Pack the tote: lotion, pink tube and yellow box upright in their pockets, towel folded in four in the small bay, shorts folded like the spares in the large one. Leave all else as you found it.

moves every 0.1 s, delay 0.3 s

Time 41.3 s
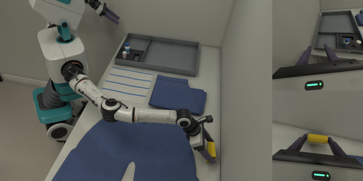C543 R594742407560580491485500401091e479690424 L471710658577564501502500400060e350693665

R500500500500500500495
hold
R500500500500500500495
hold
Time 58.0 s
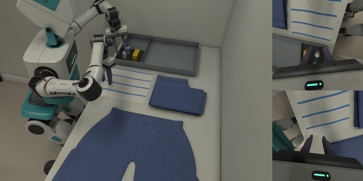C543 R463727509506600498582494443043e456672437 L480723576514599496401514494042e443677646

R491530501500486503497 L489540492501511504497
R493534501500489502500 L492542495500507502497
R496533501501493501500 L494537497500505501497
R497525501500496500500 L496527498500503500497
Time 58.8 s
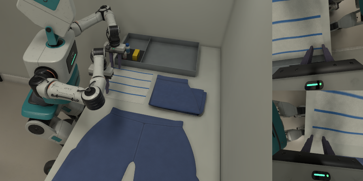C543 R456747510500600500597500475040e459684436 L471747568500600500403500524039e451686640

L500500500
hold
hold
hold
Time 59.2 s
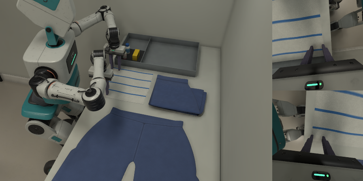C543 R456749510500600500597500476040e459685435 L471749569500600500403500524039e451686641

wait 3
L501500501
hold
L500500500
hold
hold
R500502500 L500502500
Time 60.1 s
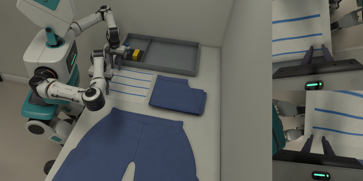C543 R456749510500600500597500476040e459685435 L471749569500600500403500525039e451686641

R500503500 L500504500
R500503500 L500504500
R500503500 L500503500
L500503500
R500501500 L500504500
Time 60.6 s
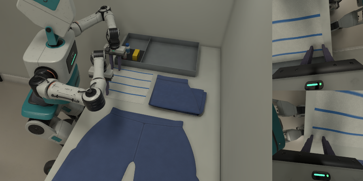C543 R456750510500600500597500476040e459685435 L471750569500600500403500525039e451686641

R500502500
hold
R500503500
R500503500500500500495 L500504500500500500496
hold
L500503500499500500496
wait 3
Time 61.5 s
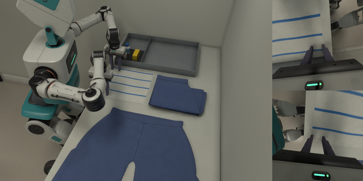C543 R456750510500600500597500476039e459686435 L471750569500600500403500525039e451687641

R501502500500500500495 L500503500500500500495
hold
L500504500500500500495
L500503500
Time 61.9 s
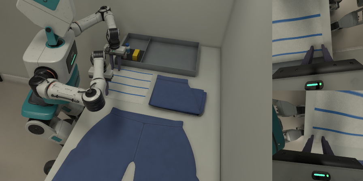C543 R456750510500600500597500476035e459686435 L471750569500600500403500525035e451687641

hold
R500503500
R500503500500500500496 L500503500500500500495
hold
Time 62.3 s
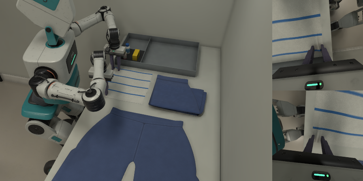C543 R456750511500600500597500476030e459686435 L471750569500600500403500525030e451687641

hold
L500504500
hold
L500503500
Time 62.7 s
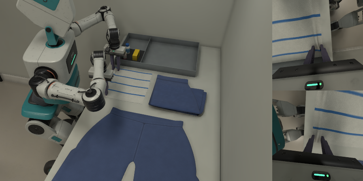C543 R456750511500600500597500476030e459686435 L471750568500600500403500525025e451687641

R501503500500500500495 L500503500500500500496
hold
hold
hold
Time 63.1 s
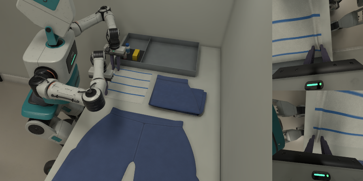C543 R456750511500600500597500476026e459686435 L471750568500600500403500525025e451687641

hold
L500504500
R500503500500500500496 L500504500500500500495
hold
R500503500500500500496 L500503501
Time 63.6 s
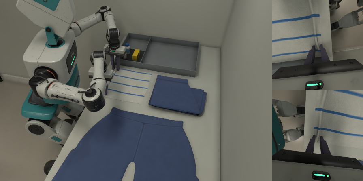C543 R456750511500600500597500476021e459686435 L471750568500600500403500525022e451687641

hold
hold
hold
R501503499500500500495 L500504500500500500495
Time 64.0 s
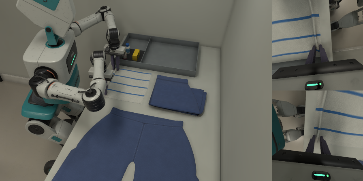C543 R456750511500600500597500476021e459686435 L471750569500600500403500525017e451687641

hold
hold
hold
L500503501
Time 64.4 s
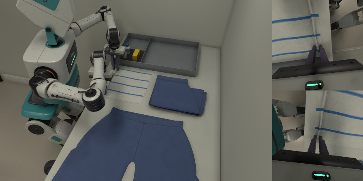C543 R456750511500600500597500476013e459686435 L471750568500600500403500525017e451687641

R500504500
R500504500499500500496 L501503500500500500497
hold
R501503499 L500504500
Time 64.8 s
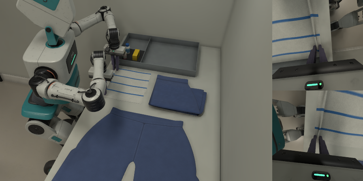C543 R456750511500600501597500476013e459686435 L471750569500600500403500525012e451687641

hold
hold
R500504500
L500503500
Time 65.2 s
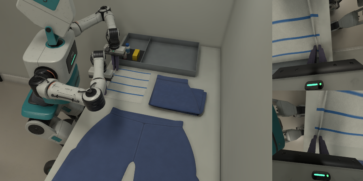C543 R456750511500600500597500476013e459686436 L471750568500600500403500525009e451687641

hold
R500503499500500500497 L500503500500500500497
hold
L500504500
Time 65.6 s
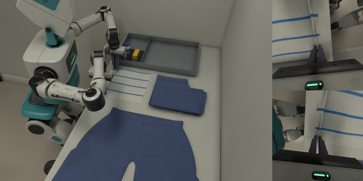C543 R456750511500600500597500476009e459686436 L471750568500600500403500525009e451687641

hold
R501504500
L500503500
hold
hold
L500504500
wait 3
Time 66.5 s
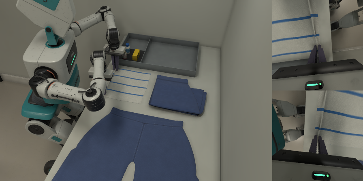C543 R456750511500600500597500476007e459686436 L471750568501600500403501525007e451687641

R502500499 L502500500500499501500
R503496498 L503496500
R506490498500501500500 L505490499
R507484498 L506484498
R509482497 L509482497
R511483497 L511482497
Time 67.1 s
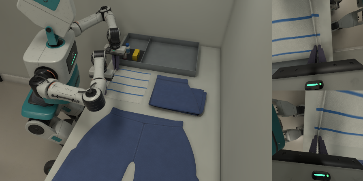C543 R457749510500600500597500476007e459686435 L472749568499600500403499524007e451687640

R513484497 L512483497
R513484496 L513484497
R514485496 L514485497
R515486497 L515486497
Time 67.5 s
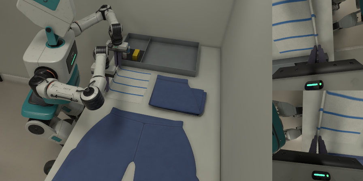C543 R461741509500600500597500475007e458682434 L476741567500600500403500524007e453684638

R516487496 L517488496
R517489496 L518489496
R519492495 L518491496
R520494496 L519494496
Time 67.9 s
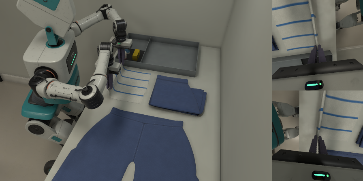C543 R467735507500600500597500475007e457680434 L482735566499600500403499524007e455681635

R520496495 L520497496
R520498495 L521499495
R520501495 L521501495
R520504495 L520504496
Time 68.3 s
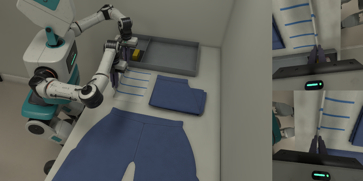C543 R476731505500600500597500475007e457679434 L490731564499600500403499524007e458679630

R520507495 L519507496
R519509495 L519508495e505500490
R518511496 L518510496
R517512496 L517512496
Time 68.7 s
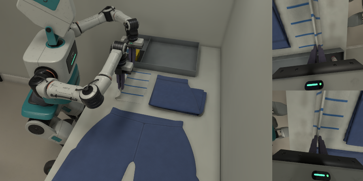C543 R484732503499600500597500475007e458680434 L499732561499600500403499524007e461680625

R516514496 L516515497
R514516497 L514516497
R513516497 L513517497
R511517497 L511517497
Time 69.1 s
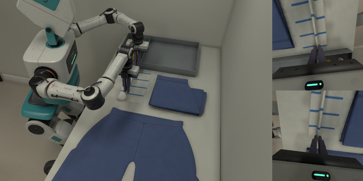C543 R492737501500600500597500475007e459683435 L507737559499600500403499524007e463681620

R509517498 L509517498
R507516499 L507515498
R505511499 L505512499
R502507499 L503507499
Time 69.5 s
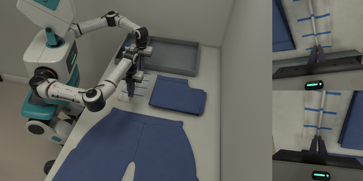C543 R498744499500600500597500475007e460687436 L512744558500600500403499524007e465684617

L501503500
R500501500 L500501500
hold
hold
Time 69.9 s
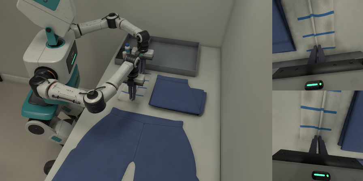C543 R499749499500600500597500475007e460689436 L514748558500600500403500524007e466687615

hold
R501500500500499500500 L501500500
R502500499500499500508 L502500499499500500508
R504500499 L504500499
R505501499500500500519 L505500499500500500519
R506501499 L506501499
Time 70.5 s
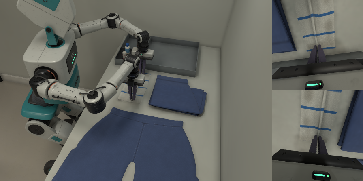C543 R500748499500600500597500476007e460689436 L514749558500600500403500524007e466687615

R506500498500500500516 L506501499500500500522
R506500498 L506500499
R507500498500500500509 L506500498500501500509
R506500499 L506500498
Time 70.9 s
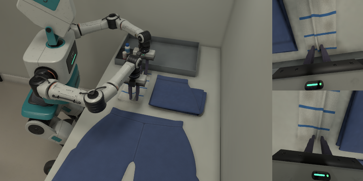C543 R502749499500600500597500476036e460689436 L516749557500600500403500524036e467687614

R505500499500500500503 L505500499500500500504
R503500499 L504500499
R502500500
R502500500
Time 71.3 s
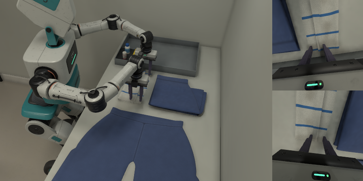C543 R504749498499600500597500476050e461689437 L519749556499600499403500525050e468687611

L501500500
R500500500
hold
hold
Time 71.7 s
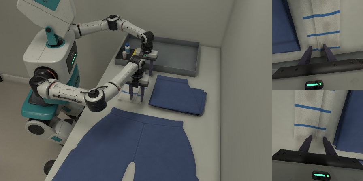C543 R505749498500600500597500476050e461689438 L520749556499600499403500524050e468687610

R501500500 L501500500
R503500499500500500496 L503500500501500499496
R505500499 L504500499
R506500499500500499493 L506500498500500500493
R507500498 L507500498
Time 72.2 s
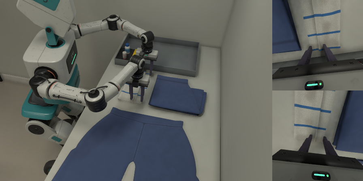C543 R506749498500600500597500476050e461689438 L520749556500600500403500524050e468687610

R507500498 L507500498500500500494
R507500498500500500497 L507500498
R507501498500500500494 L508500498500500500497
R508501498 L508500498
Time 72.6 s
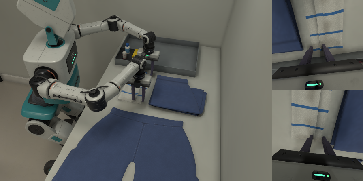C543 R508749497500600500597500476043e461689439 L523749555500600500403500524040e469687607

R508500499 L507500498500500500497
R507500499 L507501498
R506500498500500500497 L506501499
R504500499 L505500499
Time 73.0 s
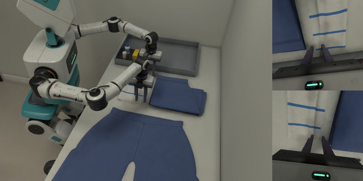C543 R512749496500600500597500476037e462690440 L526749555500600500403500524034e470687604

R502500500
R501500500
L501500500
hold
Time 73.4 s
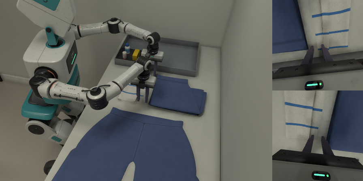C543 R514749496500600500597500476034e462690441 L528749554500600500403500524034e470687601

hold
R499496500500501500496 L498497500500500499496
R496493501500501500489 L496493500500500499488
R491490504 L492490501
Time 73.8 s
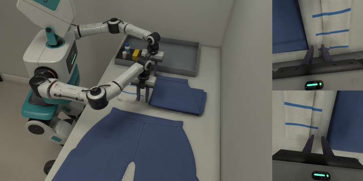C543 R514749496500600500597500476034e462690441 L529749554500600500403500524034e470687600

R487490506500500500493 L488490501500500500496
R483494508e497493495 L484493501
R481498509500500500497 L480497501500500501496
R479500509 L479500501
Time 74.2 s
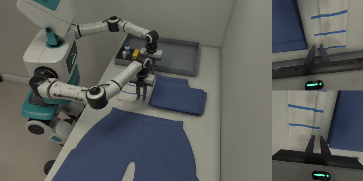C543 R511746497500600500597500475019e462688441 L526746554501600500403501524019e470686603

R480501509 L480502501
R483504508 L484505501
R487508506 L488508501
R492509504 L493509500
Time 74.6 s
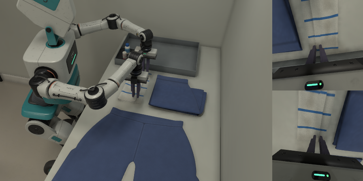C543 R503745501501600500597499475016e461686439 L518745554501600500403501524015e468685609

R496507502 L496507500
hold
R500501500
hold
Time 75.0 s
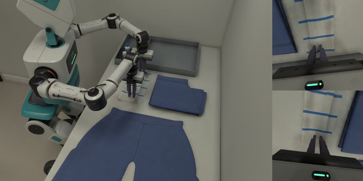C543 R498748503501600500597499475016e461688438 L513748555500600500403500524015e467686613

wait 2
R500501500 L500501499
R500502500
R500503500 L500501500
L500501500
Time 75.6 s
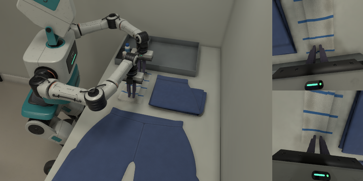C543 R498748503500600500597500475016e461688438 L513748555500600500403500524015e467687614

R500502500
R500502500500500500504 L500501500500500500505
R499502500 L500501500
L500501500
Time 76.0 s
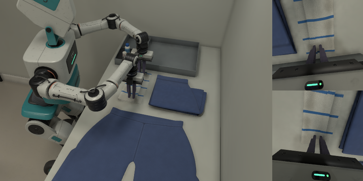C543 R498749503500600500597500475016e461688438 L513749555500600500403500524015e467687614

R500501500 L500501500
R501501500500500500506 L500501500500500500505
R502502500 L501501500
R503502499500500500505 L503501500500500500506
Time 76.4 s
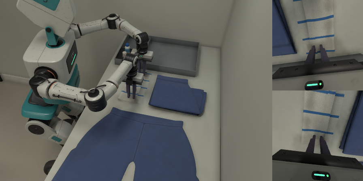C543 R498750503500600500597500475020e461689438 L513749555500600500403500524020e467687614

R503502499 L503501499
R503502499500500501506 L503502499500500500505
R503502499 L504502499
R503502499500500500506 L504502500500500500506
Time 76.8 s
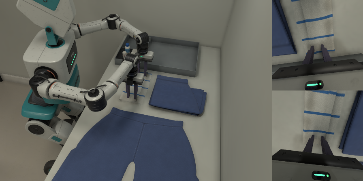C543 R499750503501600500597499475030e461689438 L514750555500600500403500524031e467687613

R503502499 L503503500
R504502499 L503502499
R504503499 L504502499
R503503499 L504503500
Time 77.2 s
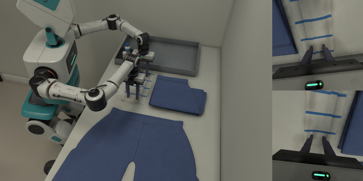C543 R500750503500600500597500475042e461689438 L515750554500600500403500524042e467688612

R502503499 L502503500
hold
hold
R500499499500499501497 L500499501500500500497
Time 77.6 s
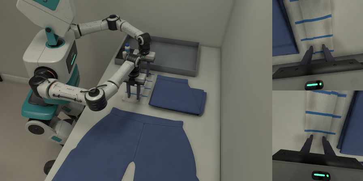C543 R501750503501600500597500475042e461689439 L516750554500600500403500524042e468688611

R499495499500499501494 L498494502500500501494
R497489499 L495488503
R493485499 L492484504
R487488499 L486488507500499500493
R482493499500500500495 L481494509500500500495
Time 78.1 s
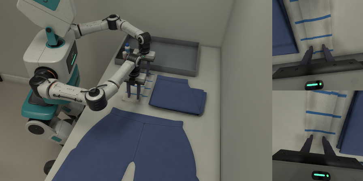C543 R501749502500600500597500476042e461689439 L516748554500600500403500524042e468687611

R479497499 L479498509500500500500
R480501499 L480500509
R484506500 L484506507
R489511501 L488511505
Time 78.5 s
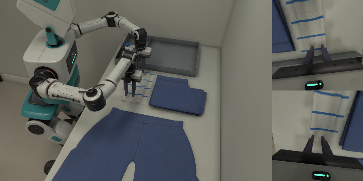C543 R495744502500600500597500476031e460686436 L509744558500600500403500524031e465685617

R494511501 L493511502
R497507501 L497508501
R499503500
hold
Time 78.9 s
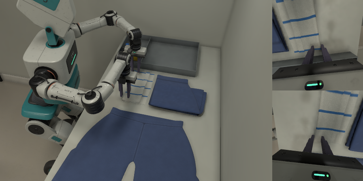C543 R488747502500600500597500476031e459687433 L503747560500600500403500524031e463686623

L500500500
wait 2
R500502500 L500501500
R500503500 L500502500
R500503500 L500502500
